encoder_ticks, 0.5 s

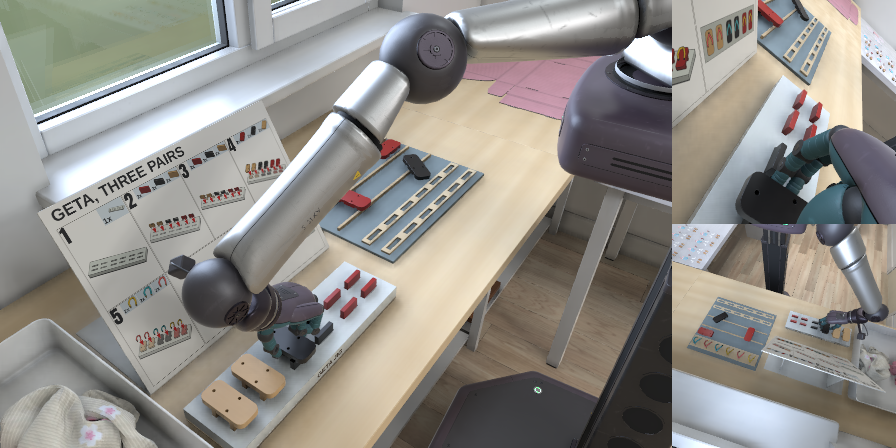R joints -47 97 34 34 127 -94 -13, 409 404 59, 0 -4 -100, -8 -100 4, 34, tips 14 22 124, 23 70 125, 6 71 125, -10 43 56, -22 42 51. Torso joints 864. Base. Camera 58 839 703, 41 -67 -61, -85 -52 0
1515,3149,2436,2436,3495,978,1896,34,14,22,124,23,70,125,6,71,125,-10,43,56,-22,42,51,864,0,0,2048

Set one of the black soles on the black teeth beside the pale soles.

1530,3148,2445,2445,3503,995,1901,19,15,34,122,23,64,124,6,65,124,-10,43,56,-21,41,51,864,0,0,2048
